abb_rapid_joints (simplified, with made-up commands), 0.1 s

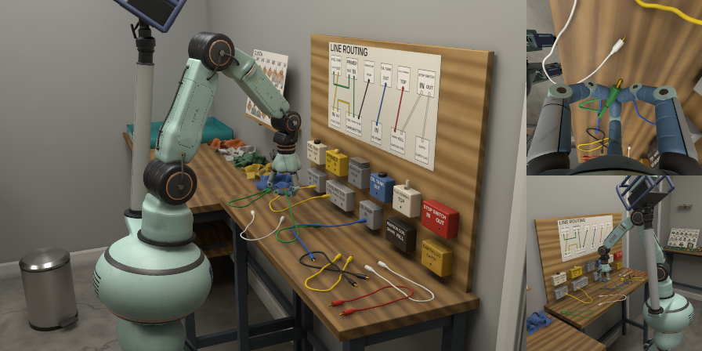R joints -15 10 121 -1 41 38, 374 105 109, 1 2 -100, 93 -38 0, 9, tips 0 -15 132, 8 8 130, -10 8 131. Torso joints 280. Base. Camera -287 -1497 714, 32 90 -29, 94 -35 -2
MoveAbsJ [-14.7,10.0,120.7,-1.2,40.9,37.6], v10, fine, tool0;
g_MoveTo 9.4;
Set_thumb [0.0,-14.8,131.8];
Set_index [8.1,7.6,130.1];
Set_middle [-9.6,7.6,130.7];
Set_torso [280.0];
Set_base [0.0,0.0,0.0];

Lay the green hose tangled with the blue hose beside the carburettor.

MoveAbsJ [-13.6,5.4,119.6,1.5,45.4,40.2], v300, fine, tool0;
g_MoveTo 0.0;
Set_thumb [0.0,-7.1,127.4];
Set_index [2.9,1.6,125.7];
Set_middle [-3.7,2.0,125.7];
